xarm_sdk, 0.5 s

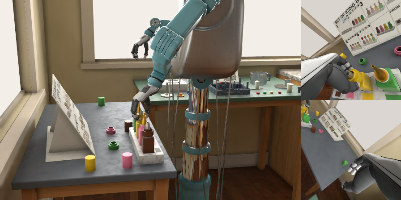R 299 -449 278, 0 0 -100, 87 50 0, 35, tips 16 22 124, 21 72 126, 4 72 125. L 275 259 129, 0 0 -100, -74 -67 0, 34, tips 16 -22 124, 21 -72 125, 4 -70 125. Base. Camera 233 1664 588, 0 -96 -26, -100 -1 1
right.set_servo_cartesian([298.7, -448.9, 277.8, 179.7, -0.1, 119.8])
right.set_gripper_position(310)
right.move_thumb(15.6, 21.9, 124.5)
right.move_index(21.2, 71.7, 125.7)
right.move_middle(4.4, 72.2, 125.5)
left.set_servo_cartesian([274.8, 259.3, 129.0, -179.9, -0.1, -48.1])
left.set_gripper_position(303)
left.move_thumb(15.7, -21.6, 124.2)
left.move_index(20.8, -71.8, 125.4)
left.move_middle(4.0, -69.8, 124.9)
base.move(0.0, 0.0, 0.0)

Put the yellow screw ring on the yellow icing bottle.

right.set_servo_cartesian([298.9, -448.8, 277.8, 179.7, -0.1, 119.7])
right.set_gripper_position(312)
right.move_thumb(15.8, 21.1, 124.4)
left.set_servo_cartesian([275.5, 258.3, 126.9, -179.7, -0.4, -108.7])
left.set_gripper_position(170)
left.move_thumb(18.5, -48.3, 116.3)
left.move_index(20.2, -53.5, 120.4)
left.move_middle(4.4, -63.1, 122.7)
